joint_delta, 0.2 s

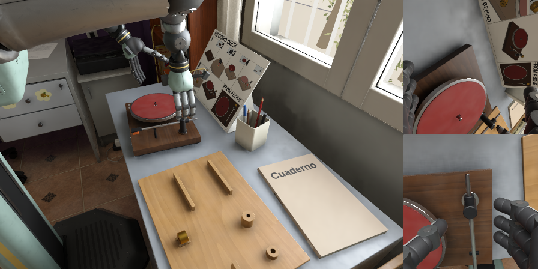R joints 99 11 -112 94 -70 7 -90, 508 -23 136, 0 -1 -100, -13 -99 1, 56, tips 0 -38 145, 23 36 147, 0 36 146, -23 35 146. L joints 88 83 -107 128 -36 -15 -90, 499 278 163, 51 -35 -79, 65 -44 62, 126, tips 0 75 145, 23 -74 147, 0 -74 147, -23 -74 147. Torso joints 722. Base. Camera 260 -687 592, 34 70 -63, 90 -44 0

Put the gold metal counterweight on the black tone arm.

R499501499500500499500502t500498501i500505500m500503501r500506501 Lt500500500i500500500m500501500r500501500 B500500500
